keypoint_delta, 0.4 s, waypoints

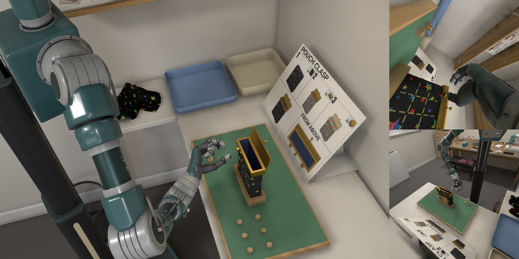R 14 891 760, 94 -8 32, -33 -20 92, 25, tips 15 27 125, 23 67 125, 6 67 125, -10 41 63, -21 39 58. Base. Camera 1066, -6 72 69, 100 9 0

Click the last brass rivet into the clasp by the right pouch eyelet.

R490499487486493554461506554t500499500i500499500m500499500r500499502l500500501 B500500500
